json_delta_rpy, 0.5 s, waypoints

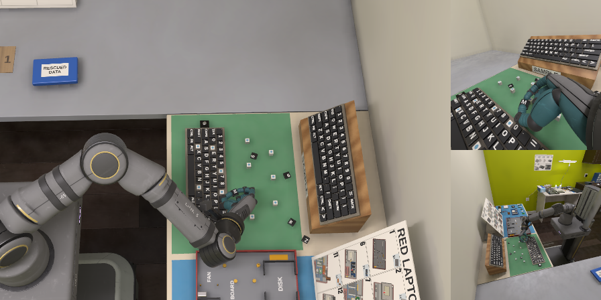R 547 162 52, -25 72 -65, 94 33 0, 6, tips 15 26 90, 15 51 91, 5 37 57. Base. Camera 451 -389 1443, 5 43 -90, 100 -4 4

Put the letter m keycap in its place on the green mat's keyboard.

{"arm": {"position": {"x": -66.7, "y": 27.0, "z": -5.1}, "rotation": {"roll": -7.1, "pitch": -2.3, "yaw": -15.1}, "grip": 0.00, "thumb": {"thumb_x": 1.0, "thumb_y": 3.1, "thumb_z": -1.0}, "index": {"index_x": 0.2, "index_y": -2.5, "index_z": -1.3}, "middle": {"middle_x": 0.0, "middle_y": 0.2, "middle_z": -0.1}}, "base": {"forward": 0.0, "left": -0.1, "turn_left": 0.0}}
